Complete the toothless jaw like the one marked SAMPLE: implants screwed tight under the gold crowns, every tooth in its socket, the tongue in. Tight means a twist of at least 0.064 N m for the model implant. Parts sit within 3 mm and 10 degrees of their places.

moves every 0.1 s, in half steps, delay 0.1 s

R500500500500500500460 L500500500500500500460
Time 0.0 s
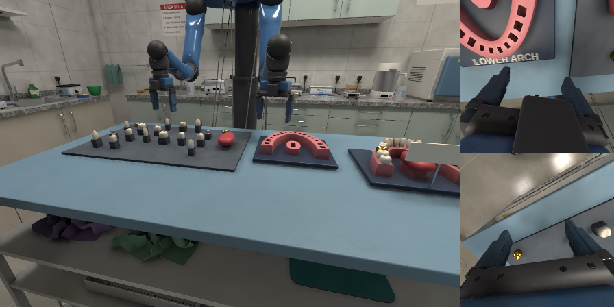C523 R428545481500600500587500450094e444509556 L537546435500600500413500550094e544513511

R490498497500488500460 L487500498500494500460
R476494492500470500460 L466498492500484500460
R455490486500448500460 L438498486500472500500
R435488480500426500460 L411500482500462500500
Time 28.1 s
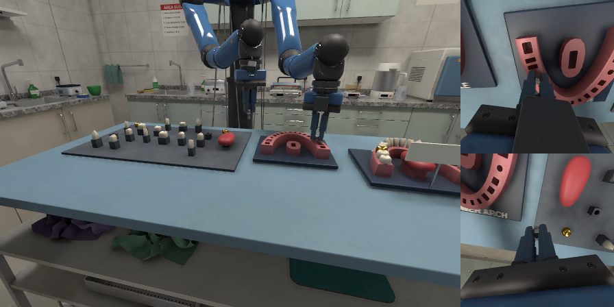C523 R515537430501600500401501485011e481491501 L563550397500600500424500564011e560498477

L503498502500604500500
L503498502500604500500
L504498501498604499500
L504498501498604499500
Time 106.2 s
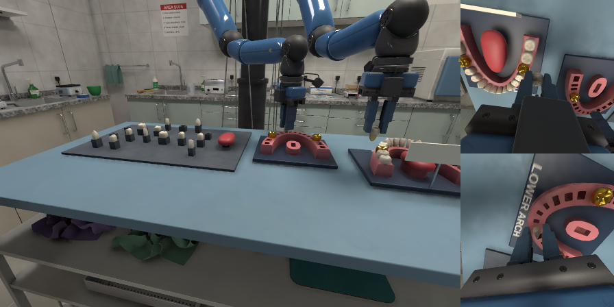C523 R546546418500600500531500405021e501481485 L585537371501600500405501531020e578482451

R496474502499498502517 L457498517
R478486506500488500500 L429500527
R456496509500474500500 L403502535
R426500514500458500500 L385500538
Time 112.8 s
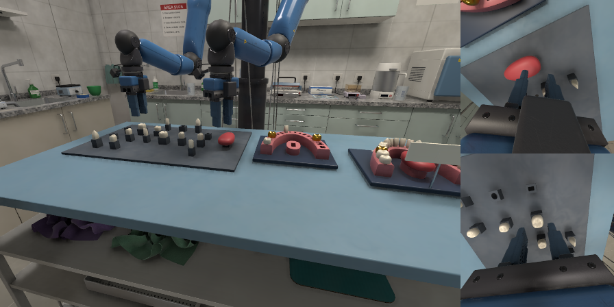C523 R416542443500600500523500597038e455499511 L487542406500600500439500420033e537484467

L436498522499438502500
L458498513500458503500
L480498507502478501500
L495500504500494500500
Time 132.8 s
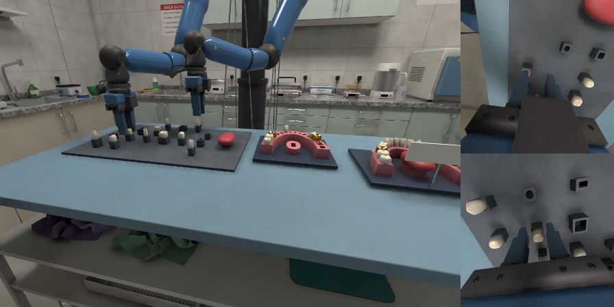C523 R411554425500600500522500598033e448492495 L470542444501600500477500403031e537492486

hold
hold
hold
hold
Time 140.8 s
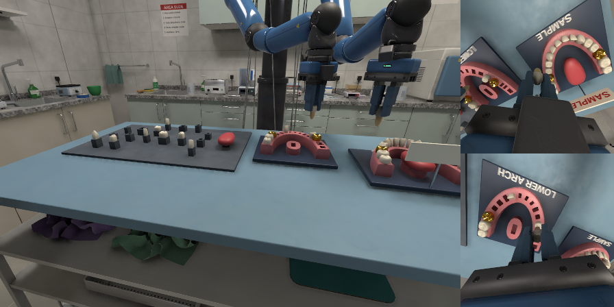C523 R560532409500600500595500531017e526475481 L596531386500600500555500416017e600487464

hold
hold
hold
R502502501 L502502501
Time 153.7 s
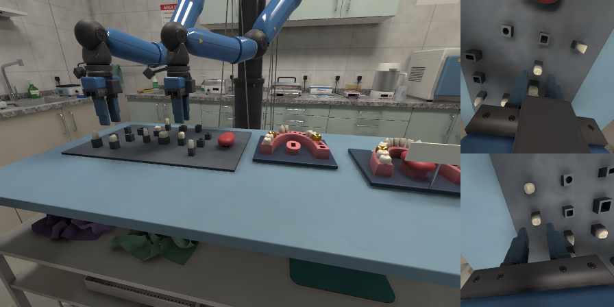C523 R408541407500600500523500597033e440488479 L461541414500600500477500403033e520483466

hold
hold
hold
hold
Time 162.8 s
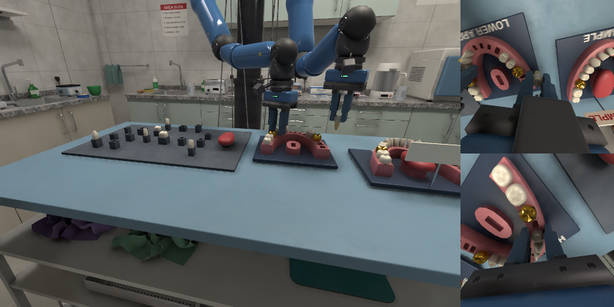C523 R537551413500600500430500572027e494485480 L575536395500600500579500439017e570500472

R500482500 L500500500497500500500
R500470500
R499464502
R500466500
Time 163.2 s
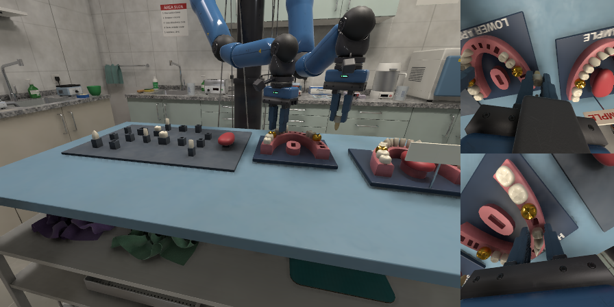C523 R537547413500600500430500572027e494485481 L575536395500600499579500439017e570501472

R497474500501502498500 L496500502
R484486501501516498500 L479500501
R468496503502536501500 L459500501
R446500504502560501500 L432498504
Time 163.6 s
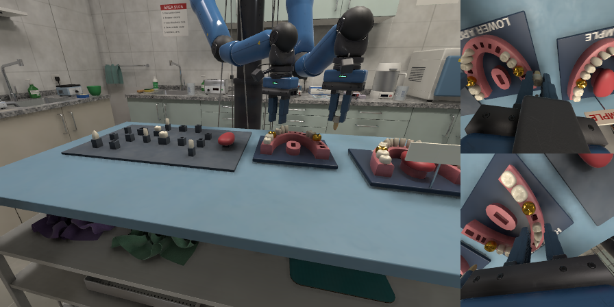C523 R534542413500600500437500578027e492487481 L572537395500600499579500439017e568501472

R426500504500580500500 L410498507
R415500506500592500500 L396498511500498500500
R410500507500600500500 L391500515
R408500505502602501500 L398500518
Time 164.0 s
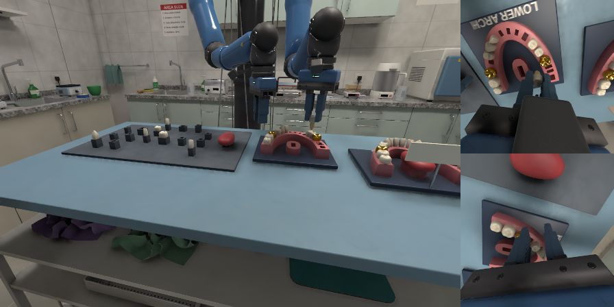C523 R518542414501600500496500600027e482493487 L551537397501600499580499439017e561501474

R410500507502602501500 L411500521
R411500505500602503500 L435500516
R411500505500604503500 L459500511
R411500505500604500500 L480498507
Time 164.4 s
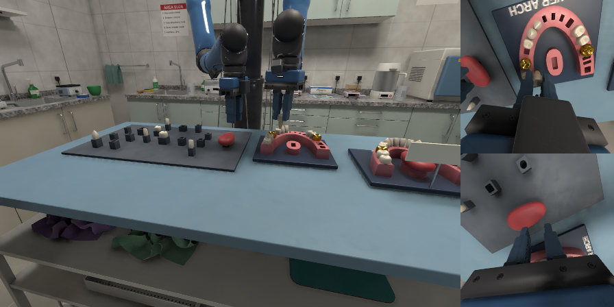C523 R497542415500600500569500573027e473497491 L534537401500600499580499439017e557501475

R410502507500602500500
R410500507502602501500
R411500505502602501500
R409500504502602501500
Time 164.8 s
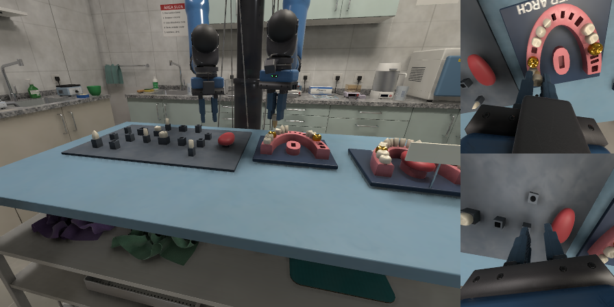C523 R479542417501600500599499511027e468499494 L532537402500600499580500439017e557501475

R408500505502602501500
R410500507500602503500
R410500507500604503500
R410498507499604502500
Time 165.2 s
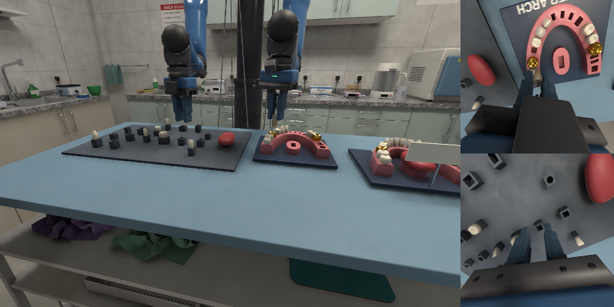C523 R456542418500600501571500430027e460500496 L532537402500600499580500439017e557501475

R411498505500600500500
R416500504500594500500
R428500503500582503500
R448500503500562503500
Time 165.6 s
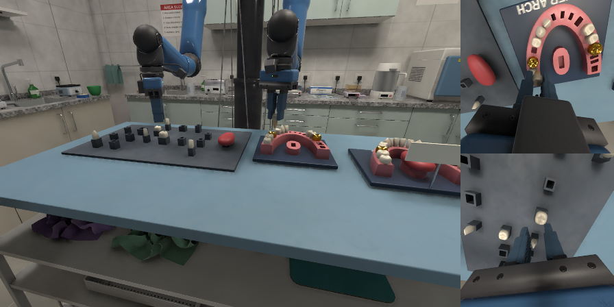C523 R437542419501600500504500400027e454500495 L532537402500600499580500439017e557501475

R466498502500540500500
R483498502500520500500
hold
hold
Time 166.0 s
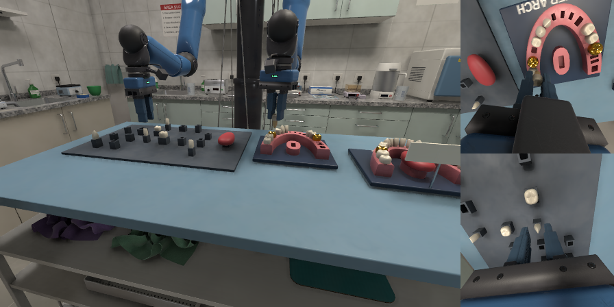C523 R431542420501600501477501403027e452499495 L532537402500600499580500439017e557501475

hold
hold
L500498500
R500490500e500490500 L500490500e501490498
R500476500e500478500 L500478500e500476500
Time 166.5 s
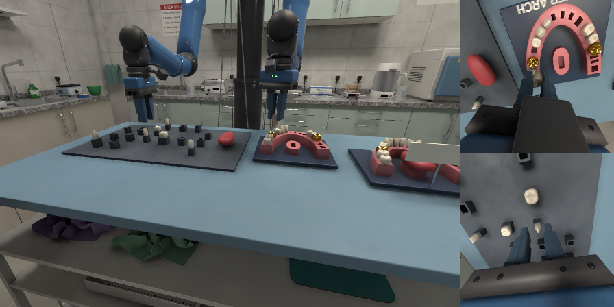C523 R431542420500600500478501403027e452499495 L532537402500600499580500439017e557501475

R500472500e500472500 L500472500e500470500
R502480501e500478500 L502478501e500478500
hold
R500498500
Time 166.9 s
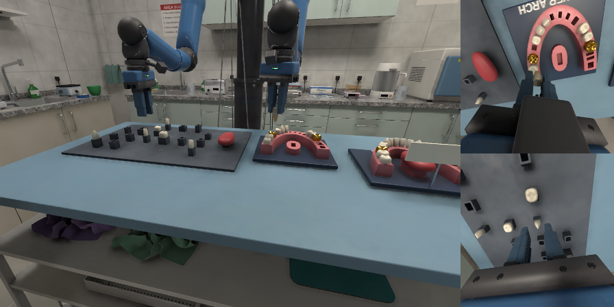C523 R431537420500600500478500403027e452494495 L532531402500600499580499439017e557496475

hold
hold
hold
L504510518502500501500
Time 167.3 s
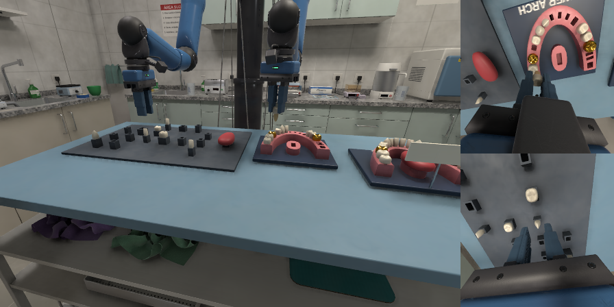C523 R431537420500600501478501403027e452494495 L532532402500600499580500439017e557496475

L508520536
L508522539
L507518533
L505512519
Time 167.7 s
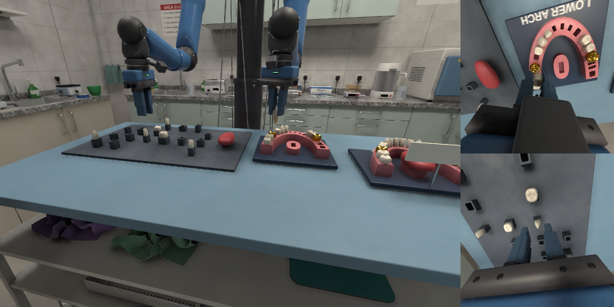C523 R431537420500600500478501403027e452494495 L534536408500600500580500439017e559499482

L501504506
hold
hold
L500512500501500498500
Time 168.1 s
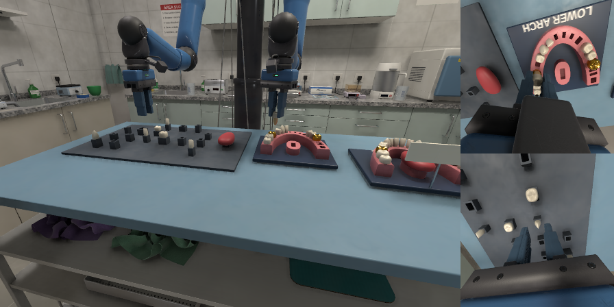C523 R431537420500600500478501403027e452494495 L534537410500600500580500439017e559499483

L503526500
L503536500
L502540501
L500530500
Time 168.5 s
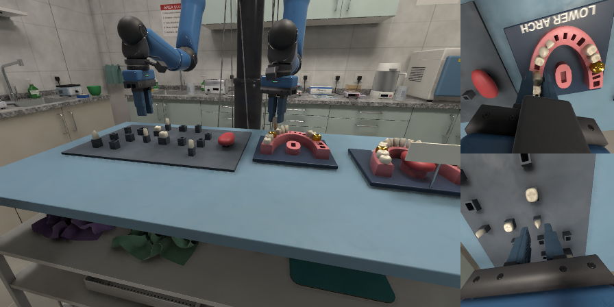C523 R431537420500600500478500403027e452494495 L534543410500600501580500439017e560499484

L500516500
hold
hold
hold
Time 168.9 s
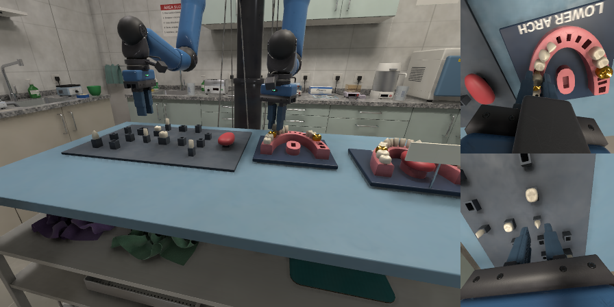C523 R431537420500600500478501403027e452494495 L534546410500600501580500439017e560499484

L499508502
L499516502497500500500
L500518500
L500518500499500502515
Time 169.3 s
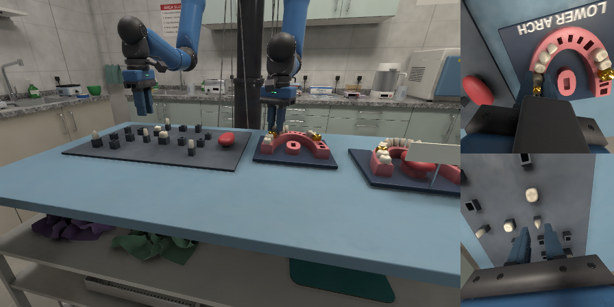C523 R431537420500600500478500403027e452494495 L534549410500600499580500439017e560500485

L500514500500500500509
L500508500
hold
hold
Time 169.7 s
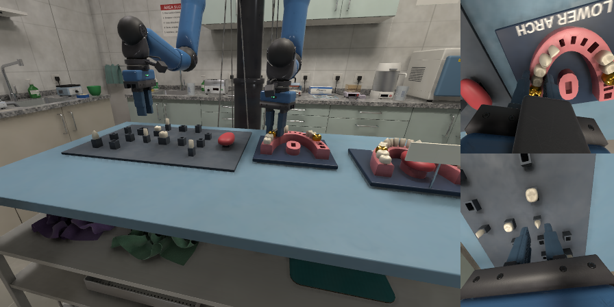C523 R431537420500600500478501403027e452494495 L534551410500600499580500439032e560500486

hold
hold
hold
hold
R499510502 L500490500
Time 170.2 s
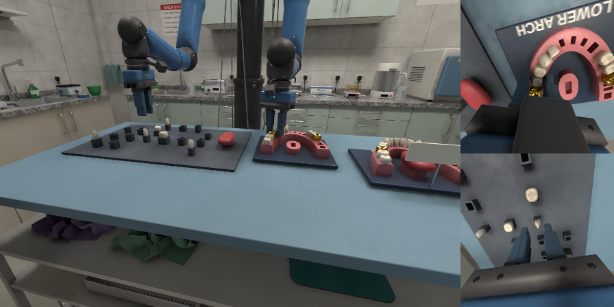C523 R431537420500600500478500403027e452494495 L534551410500600499580500439026e560500486

R498522503 L500480500502500501500
R496524505 L500470500
R498518506499502502500 L501460498500502500511
R500510503 L517456488500510500500
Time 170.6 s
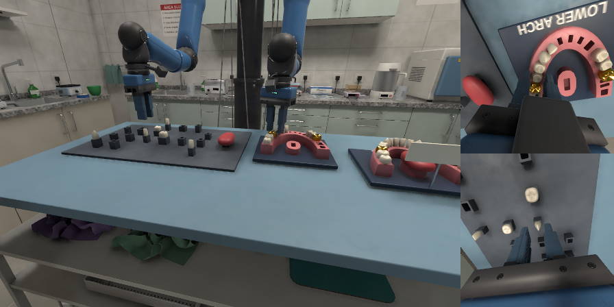C523 R430541420500600500477500403027e452495496 L534546410500600500579500439026e560499485

L539460475500520500500
L563466457500532500500
L582474442501542498500
L596486433501548498500
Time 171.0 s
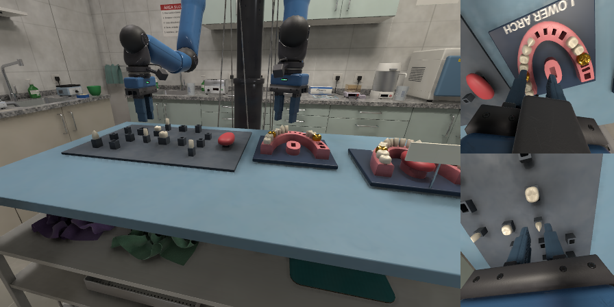C523 R430542421500600500477500403027e452495497 L545538402500600500566500425037e562497477

R500500500 L604496429500554500500
L604500429500556500500
L606498427498556499500
L606498427498554499500
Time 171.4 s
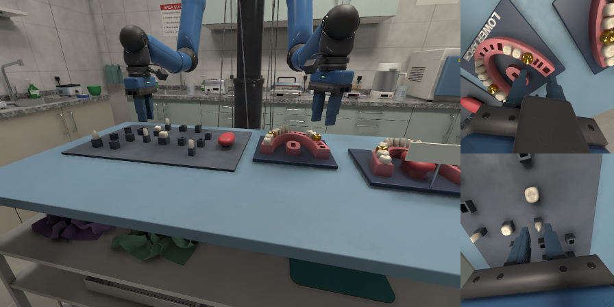C523 R430542421500600500477500403027e452495497 L568537386499600501531501405037e569491463

L604500429498554499500
L595500434498550499500
L585500441498544499500
L564498456498534499500
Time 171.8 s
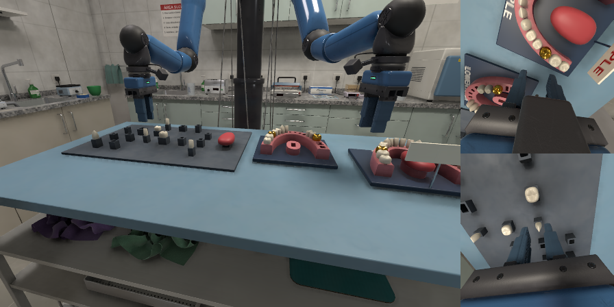C523 R430542421500600500477500403027e452495497 L588537373500600501496501400037e576483451

L539498472498522499500
L518498486498512499500
hold
hold
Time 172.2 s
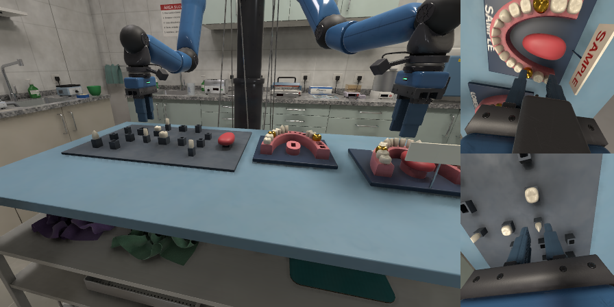C523 R430542421500600500477500403027e452495497 L598537365500600500477500403037e581475443

hold
R498510499
R497522498501498498500
R498532499
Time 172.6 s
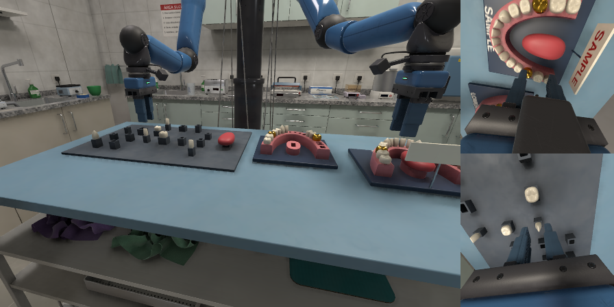C523 R430544421500600500477500403027e452495496 L598537366500600500477500403037e581476444

R498538499
R499536502
R499530502
R502520501
